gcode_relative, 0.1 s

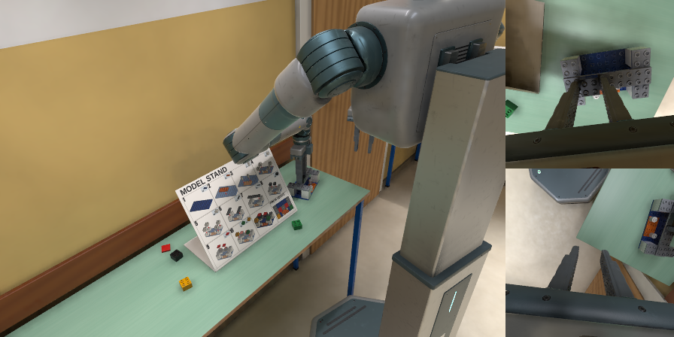R 362 -201 208, 0 0 -100, 83 56 0, 39. L 503 -7 77, -1 1 -100, 57 -82 -1, 40. Base. Camera -450 701 853, 76 -39 -52, -49 -87 -8

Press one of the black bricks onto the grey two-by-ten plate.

T1 G91 G1 X0.0 Y0.0 Z0.0 A0.0 B0.0 C0.0 S38.9
T2 G91 G1 X-0.1 Y0.2 Z1.4 A0.0 B0.0 C0.0 S45.5
